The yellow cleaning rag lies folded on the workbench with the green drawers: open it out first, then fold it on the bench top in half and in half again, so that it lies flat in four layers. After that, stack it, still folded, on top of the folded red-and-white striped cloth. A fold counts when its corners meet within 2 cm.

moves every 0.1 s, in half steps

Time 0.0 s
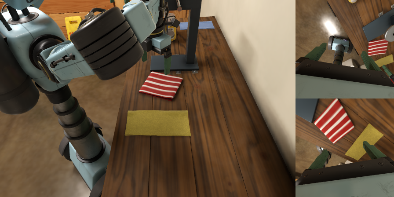C545 R497606390500600499568500426110e479541319 L459578478500600500568500427110e391536504

hold
R500496500 L500496500
R500488500e500488500 L500488500e500488500
R500478500e500476500 L500478500e500476500
R500468500e500466500 L500468500e500466500
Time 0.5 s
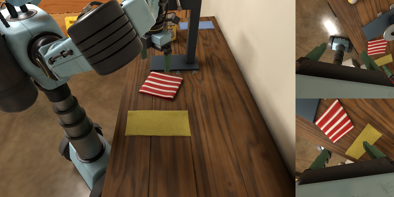C545 R497602390500600499568500426110e479539319 L459575478500600500568500427110e391534504

R500458500e500460500 L500458500e500460500
R500448500e498454501 L500448500e499454498
R500450500e498456501 L500450500e499456498
R500458500e500460500 L499458498e500460500
R500460500e500460500 L500460500e500460500
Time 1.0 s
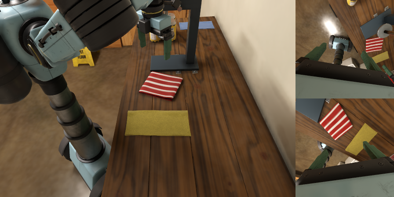C545 R497589391500600499568500426110e479527319 L459562478500600500568500427110e391522504

R500460500e500460500 L500460500e500460500
R500462500e500460500 L500462500e500460500
R500462500e500460500 L500462500e500460500
R500460500e500460500 L500458500e500460500
R500460500e500460500 L500460500e500460500
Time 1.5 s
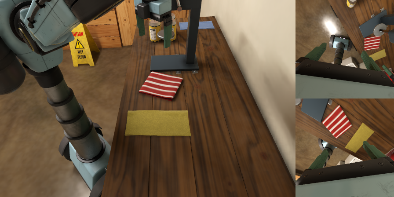C545 R497578391500600499568500426110e479516319 L459550478500600500568500427110e391511504

R500460500e500460500 L500462500e500460500
R500462500e500460500 L500462500e500460500
R500460500e500460500 L500458500e500460500
R500462500e500460500 L500460500e500460500
R500460500e500460500 L500462500e500460500
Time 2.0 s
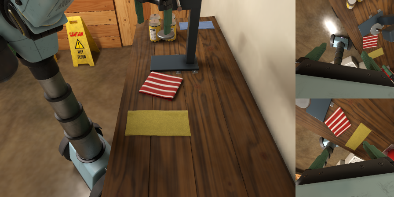C545 R497567391500600499568500426110e479505319 L459540478500600500568500427110e391500504

R500460500e500460500 L500462500e500460500
R500460500e500462500 L500460500e500460500
R500468500e502464499 L500466500e501464502
R500478500e504468501 L500476500e499468504
R500488500e502482499 L500490500
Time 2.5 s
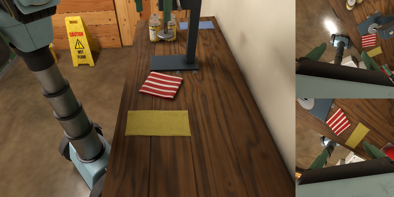C545 R497559390500600499568500426110e479494319 L459531478500600500568500427110e391489504

hold
hold
hold
hold
R499502498500500500496 L500498500
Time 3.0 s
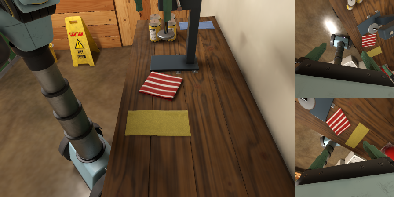C545 R497558390500600499568500426109e479494319 L459531478500600500568500427110e391489504

R500518492500506500500
R501536481500512500492
R499562467500518500500
R498582457500526500492e496546464
R498590451500528500500e487530468
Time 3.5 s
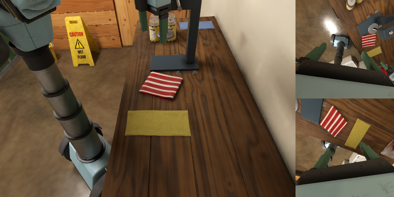C545 R497574382499600500554500416090e479502313 L459531478500600500568500427110e391489504

R498592451500528500491e484508480
R498592451500528500500
R498592449499528498492
R498592449499530498500
R498592449500530500491
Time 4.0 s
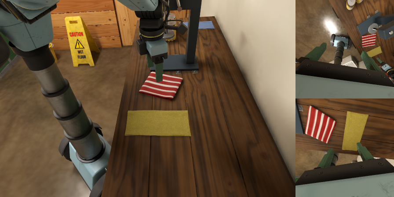C545 R497600368500600500528500404066e477504310 L459531478500600500568500427110e391489504

R498592449500528500500
R498592449500528500492
R498594449500530500500
R498592451500528500494
R498588457500524500500
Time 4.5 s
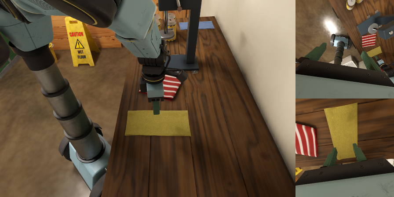C545 R497625355500600501502501400050e480513309 L459531478500600500568500427110e391489504

R499582467498520499500
R498574480498512499500
R500562492
R499546498
R500530500500500500500
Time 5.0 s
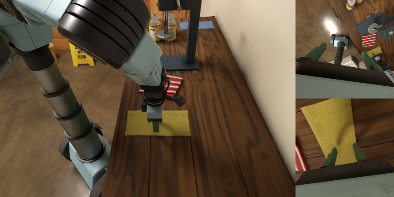C545 R497643351500600500494500400050e483528309 L459531478500600500568500427110e391489504

R500516500
hold
hold
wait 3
R501502502
R503508503
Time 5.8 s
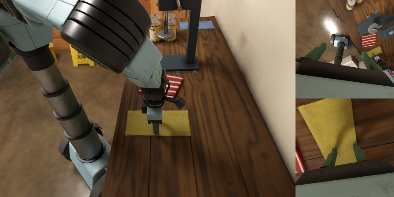C545 R497644351500600500494500400050e483530309 L459531478500600500568500427110e391489504

R505510505500498500500
R503510503
R501510502
R500500500
hold
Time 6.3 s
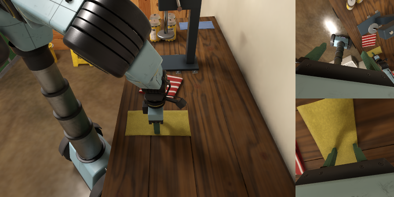C545 R497645352500600499495499400050e483532309 L459531478500600500568500427110e391489504

hold
hold
hold
hold
R501502489
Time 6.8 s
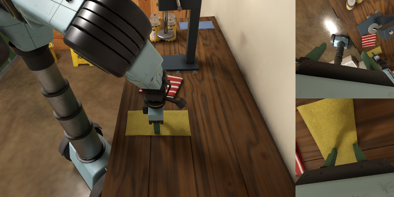C545 R497645352500600500495500400050e483532309 L459531478500600500568500427110e391489504

R503504474
R506504455
R510504439
R512504432
R511504430
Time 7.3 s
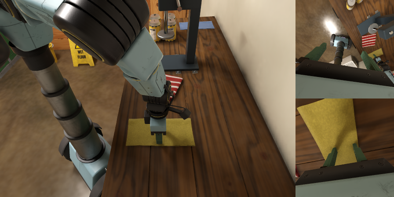C545 R499645340500600500495500400050e483525309 L459531478500600500568500427110e391489504

R509504431
R510504433
R507504446
R506502463500500500497
R505490480
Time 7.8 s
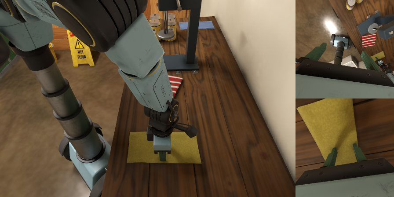C545 R502645325500600500495500400047e483521309 L459531478500600500568500427110e391489504

R510476491500500500490
R533466491500500500484
R557464488500500500491
R574476483
R581494479
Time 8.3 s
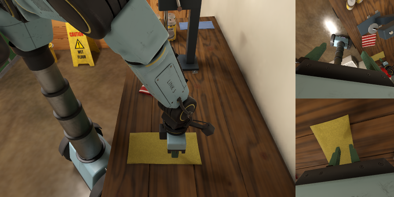C545 R513638321500600500495500400028e482517309 L459531478500600500568500427110e391489504

R576510480500502500500
R566518483
R543524490
R522524496
R508516498
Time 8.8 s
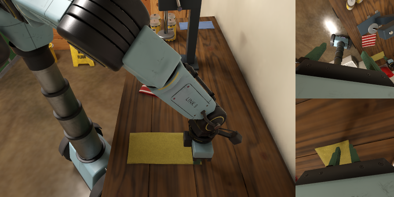C545 R528642318500600501494501400028e483529309 L459531478500600500568500427110e391489504

R501506498
hold
hold
R500500500
R502508508500498500500
R502514514500494500500
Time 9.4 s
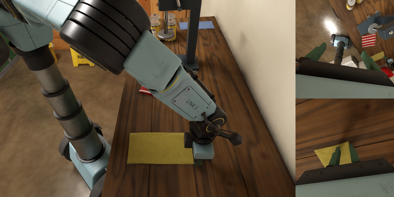C545 R528644318500600500495500400028e483531309 L459531478500600500568500427110e391489504

R501512510
R501508504
R500506500
hold
hold
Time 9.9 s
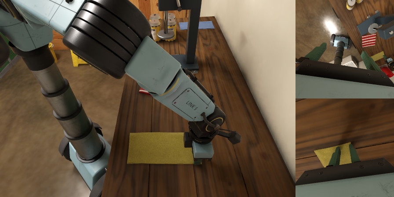C545 R528645320500600500497500400028e483533309 L459531478500600500568500427110e391489504

R501506502501500502497
R501506502500498500500
R501504502500498500497
R501504504
R501506504500502500497
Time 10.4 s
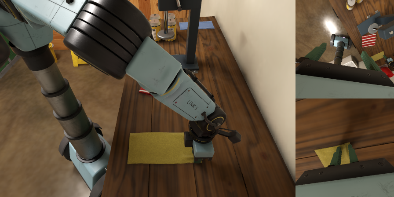C545 R528645320500600500498500400020e483533309 L459531478500600500568500427110e391489504

R499506504500500500500
R499506504500498500497
R500506506500500500500
R499504504500502500497
hold
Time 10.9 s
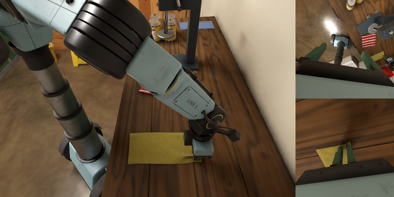C545 R528645321501600500497500400014e483533309 L459531478500600500568500427110e391489504

R498506501501500502497
hold
R498506501500500500497
hold
R498506499500500500497
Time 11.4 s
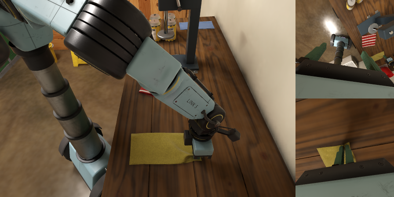C545 R528645321501600500497500400003e483533309 L459531478500600500568500427110e391489504

hold
hold
R499498502
R500490506
R503476512501502502509
R502464514
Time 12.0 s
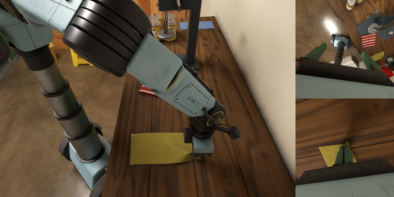C545 R529642323500600500497500400004e483531309 L459531478500600500568500427110e391489504

R502468514500500500500
R503478510
hold
R500498500
hold
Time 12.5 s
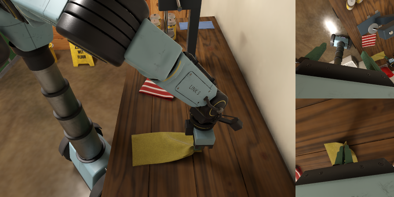C545 R529638325500600500497500400004e483527309 L459531478500600500568500427110e391489504

hold
R501506496500500500490
R500514494
R499524490
R501528487
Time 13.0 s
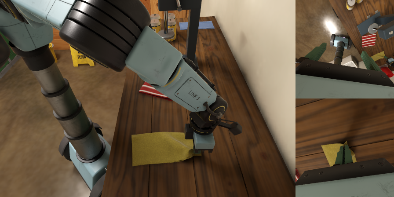C545 R529641323500600500497500400003e483529309 L459531478500600500568500427110e391489504

R501526489
R502518493500500500513
R501508496
hold
R500500500
hold
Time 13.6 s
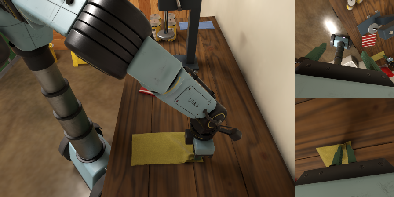C545 R529644322500600500497500400016e483533309 L459531478500600500568500427110e391489504

hold
hold
R500496500
R500494500
hold
R500498500
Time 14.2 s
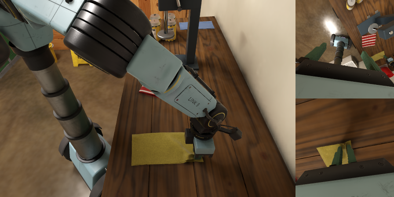C545 R529644322500600500497500400016e483532309 L459531478500600500568500427110e391489504

hold
hold
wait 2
R502498501
R504498501500500500484
R502498501
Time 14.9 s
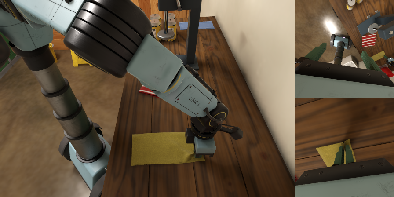C545 R529643322500600500497500400002e483532309 L459531478500600500568500427110e391489504

hold
hold
hold
hold
R502490506
R502478514
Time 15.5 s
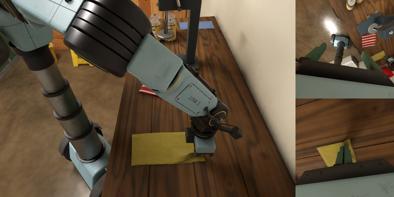C545 R530642322500600500497500400002e483531309 L459531478500600500568500427110e391489504

R502472516
R502476514
R502486508
hold
hold
hold
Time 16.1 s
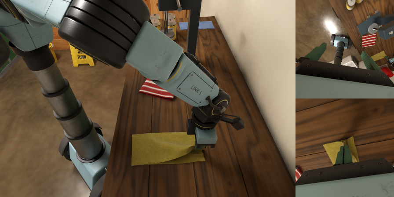C545 R530637325500600500497500400002e483528309 L459531478500600500568500427110e391489504

R499492513
R499484527
R503474545500498500500
R503468562
R503470574500498500500
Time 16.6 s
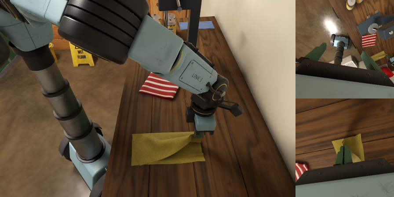C545 R530632335500600500498500400002e483527309 L459531478500600500568500427110e391489504

R502480580
R502498580502498499500
R502514580502496499500
R501530577
R500542573
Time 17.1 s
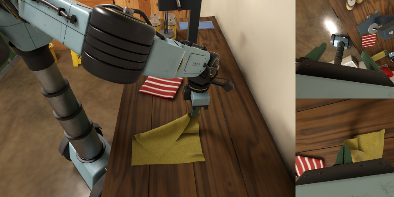C545 R530633356500600500501500400002e486540312 L459531478500600500568500427110e391489504

R500548565500498500500
R500544552
R500536535
R499524519499500498518
R500512508
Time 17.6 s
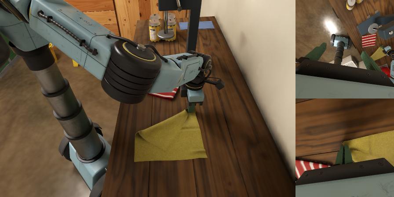C545 R531643369500600500502500400010e487556318 L459531478500600500568500427110e391489504

hold
R500500500
R500496500
R501482496
R502470487502500501495
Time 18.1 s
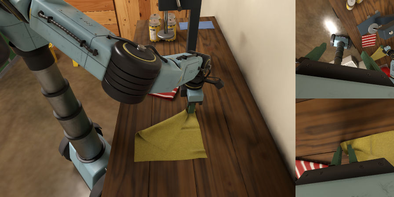C545 R531642369500600500502500400020e487555318 L459531478500600500568500427110e391489504

R502478462509500502500
R504494441513500501500
R504514449510500499500
R502532470506500500500
R501532487
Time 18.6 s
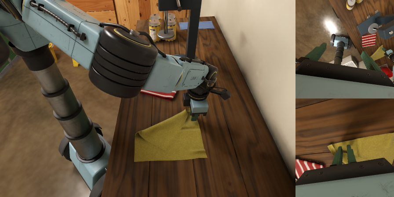C545 R532643358500600508501508400015e485547313 L459531478500600500568500427110e391489504

R499522498500500500512
R498512507498500499500
R498506513494500500527
R499506519494500502500
R500506521496500501540
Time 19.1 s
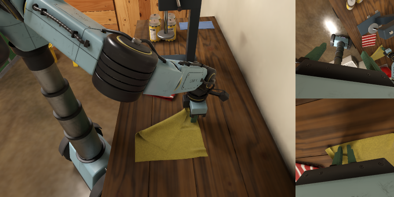C545 R532645360500600505501505400020e486551314 L459531478500600500568500427110e391489504

R499506517
R498506515498500501535
R498506513498500501500
R498506515498500501520
R499506517
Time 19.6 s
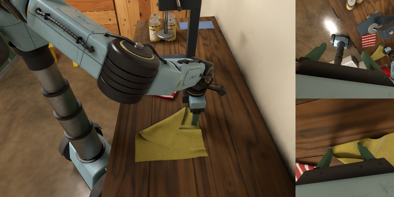C545 R532645365500600503502503400083e486554317 L459531478500600500568500427110e391489504

R498504515500500500490
R498488513500498500490
R496468509500494500490
R490446509498484501490
R479438508498474501460
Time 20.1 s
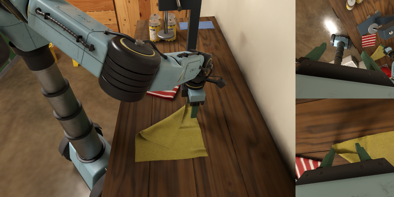C545 R530639367500600501508501400064e487551316 L459531478500600500568500427110e391489504

R469458488498470501464
R462486463498468501500
R457500452500468500500
R457500450500468500500
R458500450501468502500
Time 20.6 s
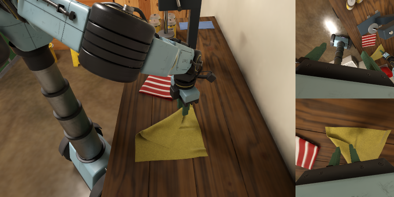C545 R520633358501600500537499407028e485535310 L459531478500600500568500427110e391489504

R458502448501468502500
R458502448500468500500
R457502450500468500500
R457502450500468500500
R458500450501468502500
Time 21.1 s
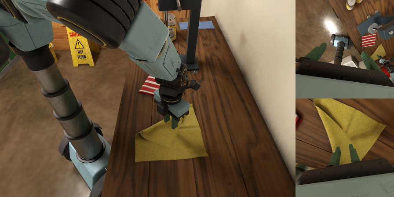C545 R508634344501600500563500423028e482519309 L459531478500600500568500427110e391489504

R458500450501468502500
R458502450500470500500
R463502459500474500500
R472500468500480500500
R485500484500490500500
